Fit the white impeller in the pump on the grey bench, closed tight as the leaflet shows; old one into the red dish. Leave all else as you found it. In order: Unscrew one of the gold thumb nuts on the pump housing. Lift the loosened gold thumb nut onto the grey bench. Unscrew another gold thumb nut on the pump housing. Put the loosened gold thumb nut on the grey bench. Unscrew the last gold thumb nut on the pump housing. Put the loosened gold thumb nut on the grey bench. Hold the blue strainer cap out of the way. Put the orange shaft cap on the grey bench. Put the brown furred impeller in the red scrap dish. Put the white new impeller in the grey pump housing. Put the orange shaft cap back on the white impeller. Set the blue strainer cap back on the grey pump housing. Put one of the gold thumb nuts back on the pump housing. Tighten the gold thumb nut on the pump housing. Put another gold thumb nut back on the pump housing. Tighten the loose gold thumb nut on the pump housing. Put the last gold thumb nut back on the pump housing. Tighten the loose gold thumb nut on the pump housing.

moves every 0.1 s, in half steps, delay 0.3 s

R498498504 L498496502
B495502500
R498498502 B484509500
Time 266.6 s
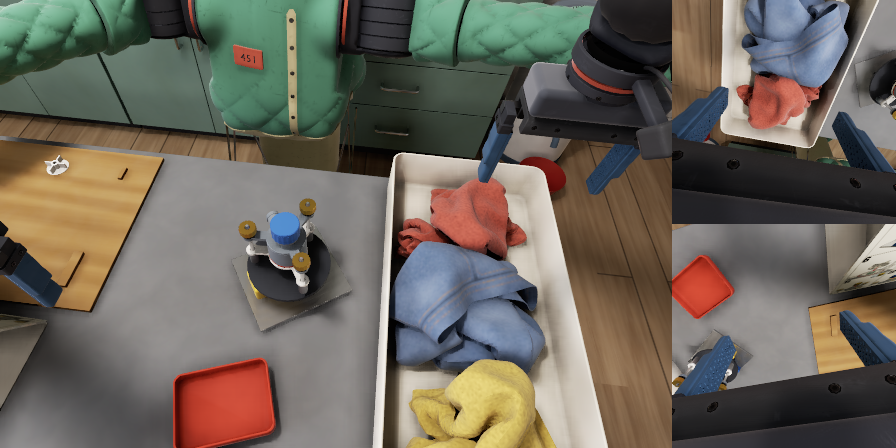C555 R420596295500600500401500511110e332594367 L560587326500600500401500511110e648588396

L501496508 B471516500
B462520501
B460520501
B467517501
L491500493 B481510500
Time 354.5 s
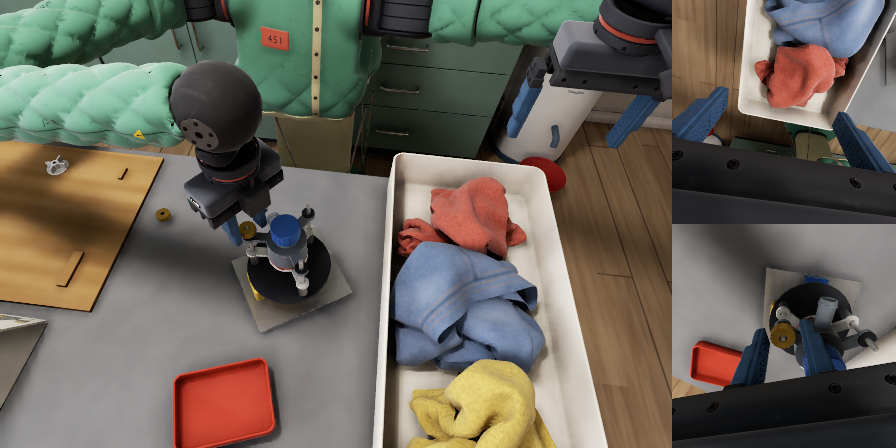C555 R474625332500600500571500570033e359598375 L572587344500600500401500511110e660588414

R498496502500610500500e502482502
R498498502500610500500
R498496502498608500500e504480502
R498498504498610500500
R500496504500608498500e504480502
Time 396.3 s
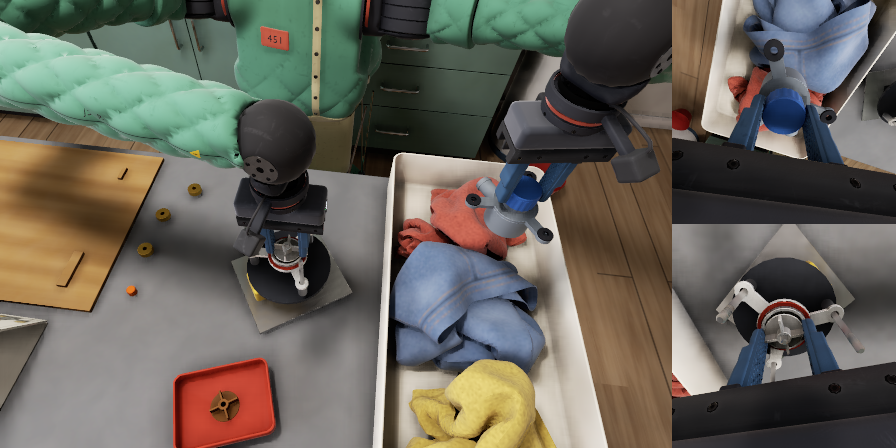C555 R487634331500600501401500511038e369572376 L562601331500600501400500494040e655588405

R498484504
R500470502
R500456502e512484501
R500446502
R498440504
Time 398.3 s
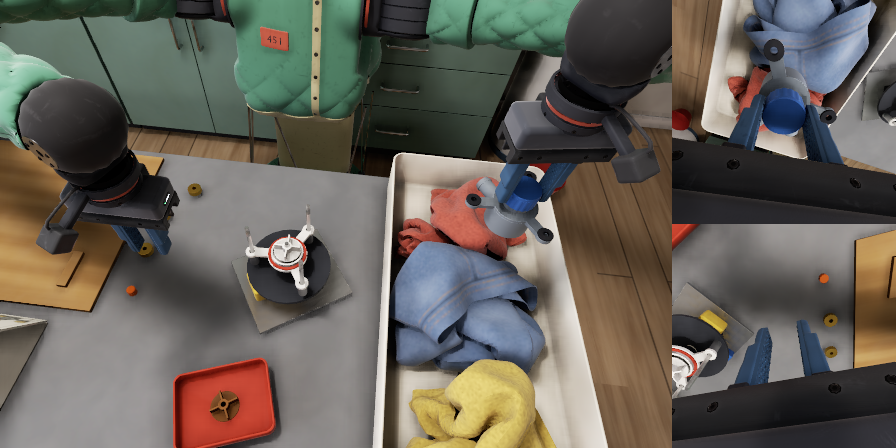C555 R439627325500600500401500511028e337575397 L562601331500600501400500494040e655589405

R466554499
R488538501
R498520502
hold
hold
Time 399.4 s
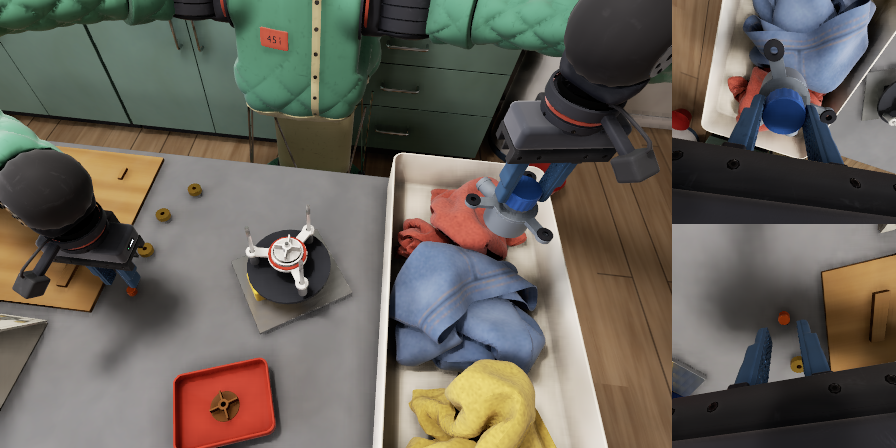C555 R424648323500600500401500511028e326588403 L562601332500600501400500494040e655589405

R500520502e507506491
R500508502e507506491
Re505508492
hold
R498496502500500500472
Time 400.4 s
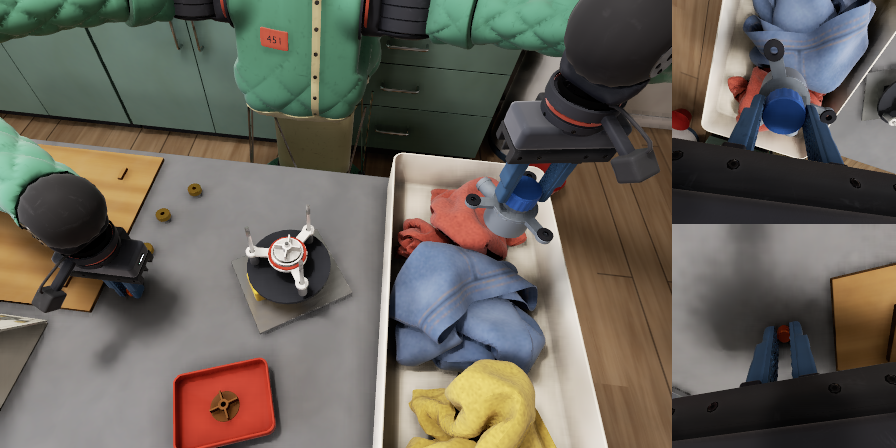C555 R424657323500600501401500511013e326591403 L562601331500600501400500494040e655589405

R498492502
R498484502
R500474502
R500466502
R504456504
R512448505
R536432505
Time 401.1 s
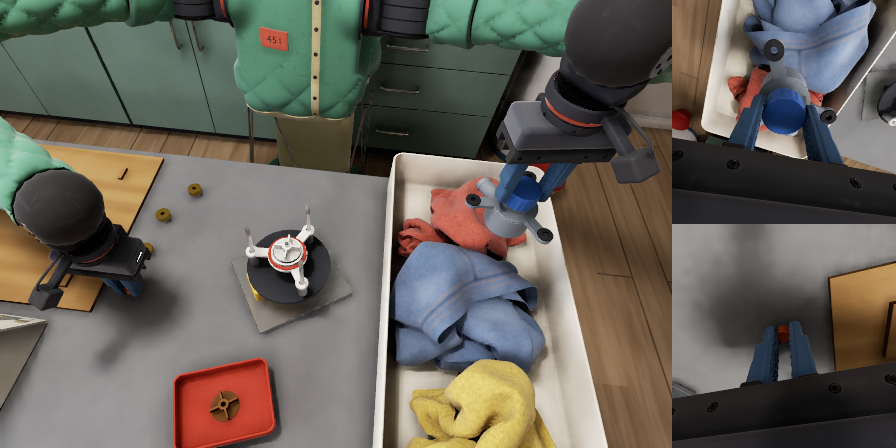C555 R424654323500600501401500511013e326590403 L562601331500600501400500494040e655589405

R558418507e543460468
R576410509e552452463
R581406511e558452461
R581408511e560456461
R583410512e566454462
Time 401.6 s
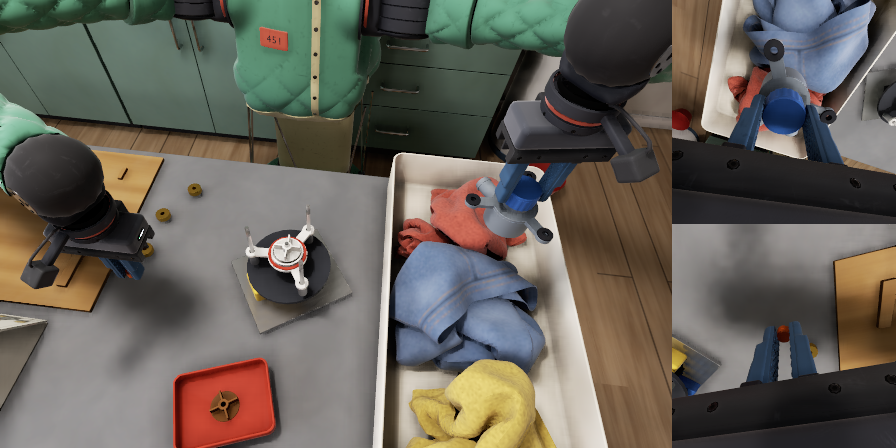C555 R431640324500600501401500511013e330583400 L562601331500600501400500494040e655589405

R589422510e572458458
R599436511e581464453
R611460514e587474448
R615478514e589480448
R609492514e589488450
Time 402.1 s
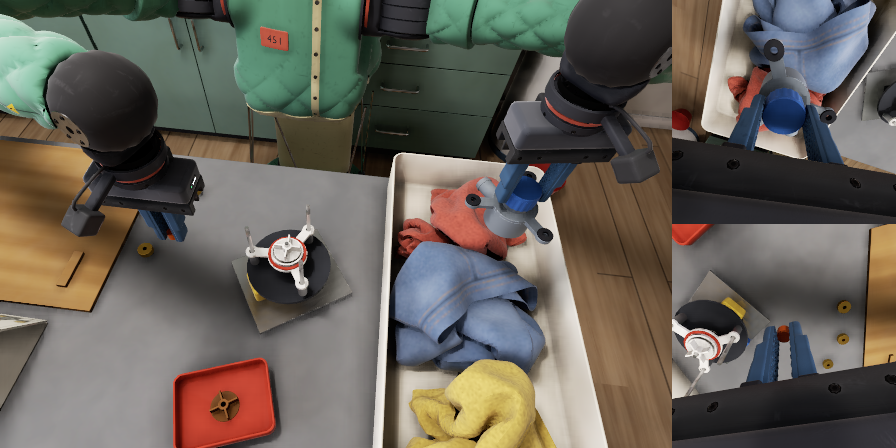C555 R453617327500600501401500511013e345569393 L562601331500600501400500494040e655589405

R595496513e578494457
R567498510e559500467
R543498508
R520498504
hold
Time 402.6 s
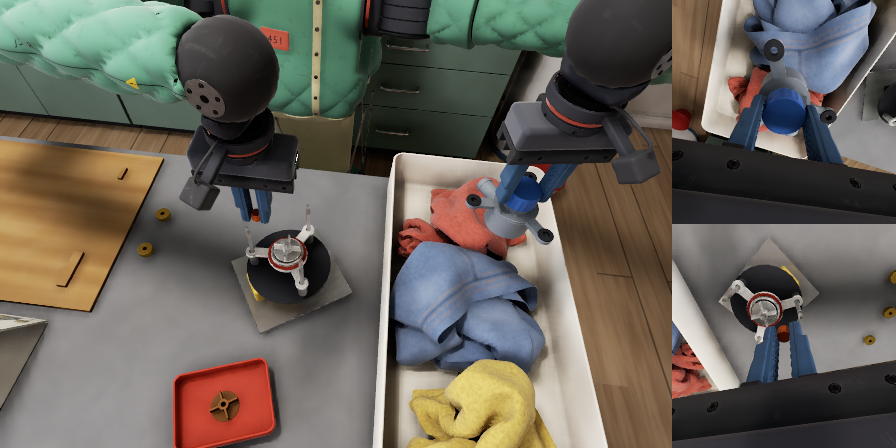C555 R481612330499600501401499511013e366562382 L562601331500600501400500494040e654588405

hold
hold
R498510504
R498526504
R498546502
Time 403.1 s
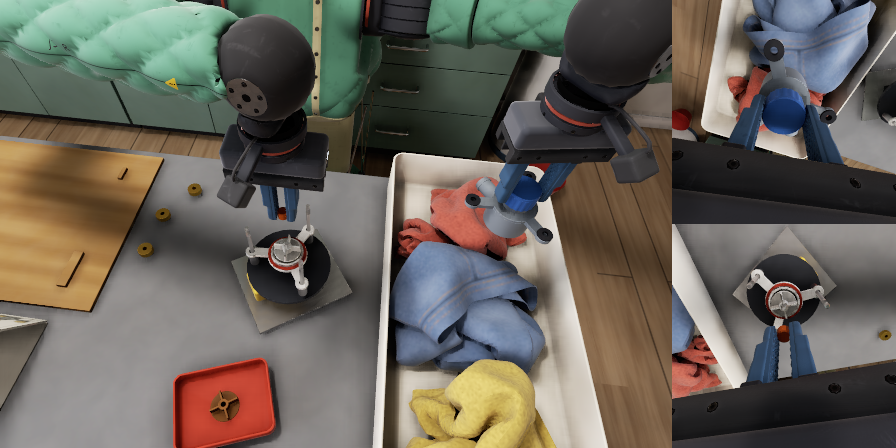C555 R487612331500600501401500511013e371562380 L562601331500600501400500494040e654588405

R498554502
R498556502e503530486
R498546504
R500530504
R500520504
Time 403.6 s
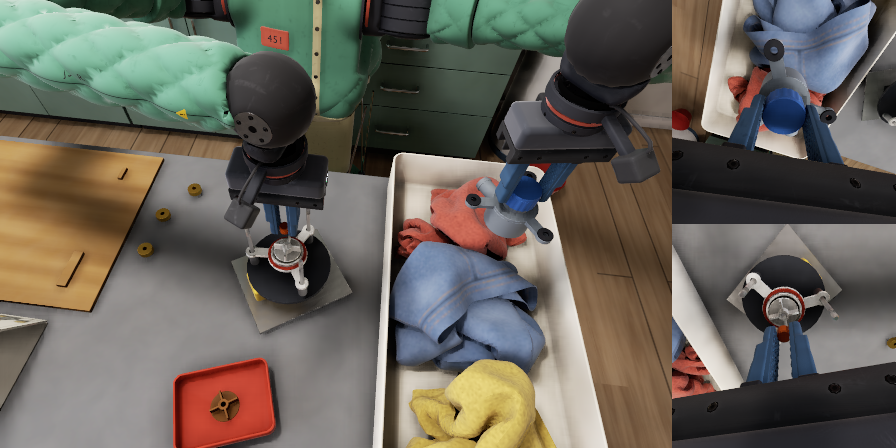C555 R487622331500600501401500511013e370566378 L562601331500600501400500494040e655588405

R500516502
R498516502
R498516502
R498514502
R498514502
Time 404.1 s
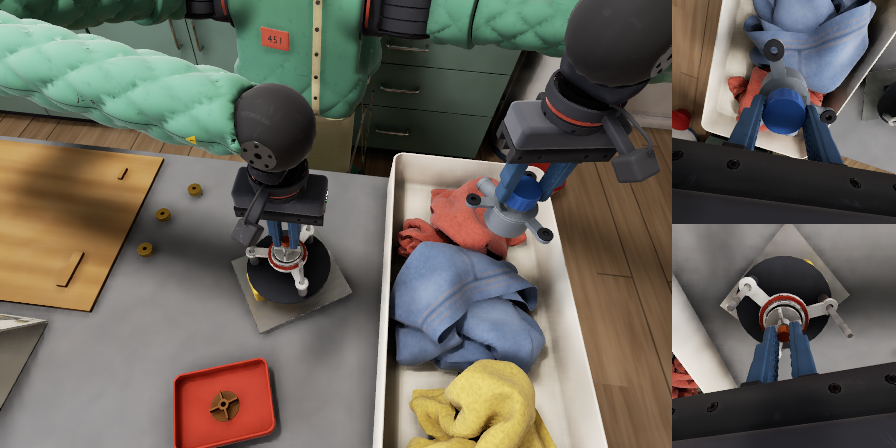C555 R487630331500600501401500511013e370570377 L562601332500600501400500494040e655588405

hold
hold
R498508502
R498500502
R498496502
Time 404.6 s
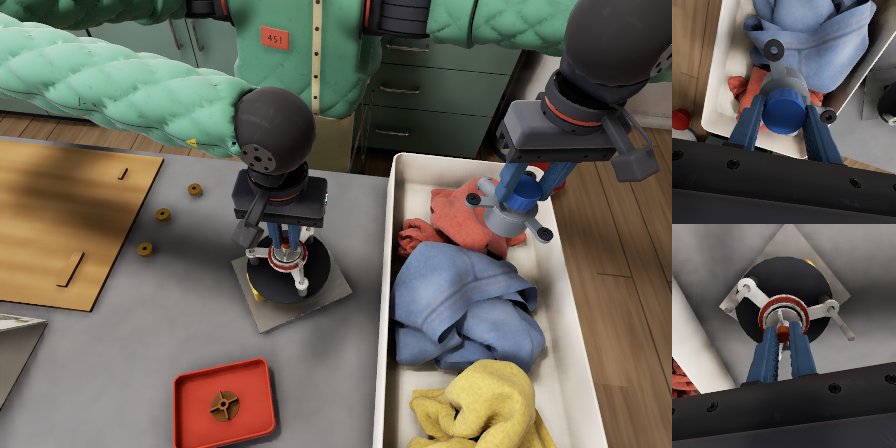C555 R487630331500600500401500511013e369571377 L562601332500600501400500494040e654589405

R498494502
hold
hold
hold
hold
R498496502498500500515
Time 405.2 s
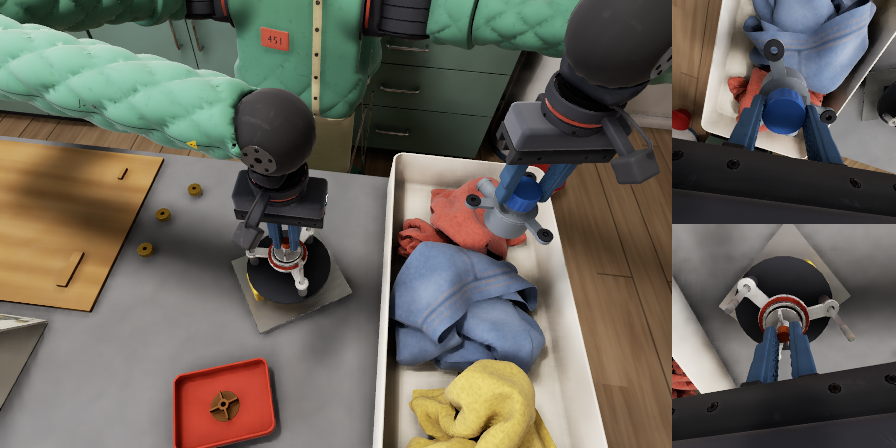C555 R487630331500600501401500511013e369571377 L562601331500600501400500494040e654589405

hold
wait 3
R500488504
R500476504
R498464502e510490499
R498458502e512484501 L496496504
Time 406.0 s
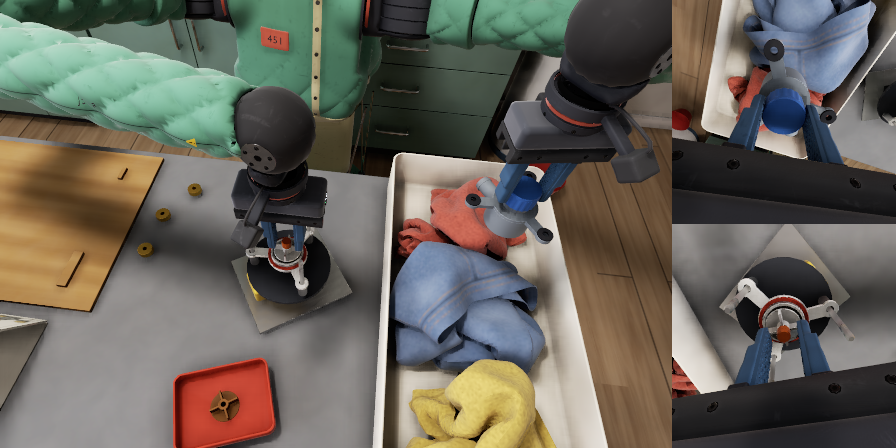C555 R487630331500600500401500511028e369570377 L562601331500600501400500494040e654588405

R498454504 L486496503
R498450504500498500508 L472496501
R489448509500486500500 L454496502e476488472
R478448522500472500500 L438496502e469486463
R451462548500458500500 L421496505e460482454
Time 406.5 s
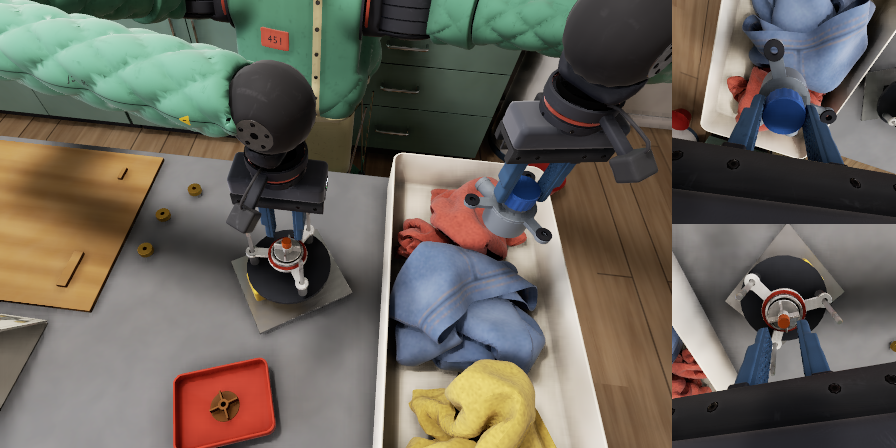C555 R487622331500600500401500511028e370566379 L561601332500600501400500494040e654588404

R427480572500450500500 L409496504e451480447
R412496584500446500500 L403496503
R410508588500444500500 L401496503
R414526585502444500500e414544544 L401496503
R420548581502444500500e418554543 L399498503
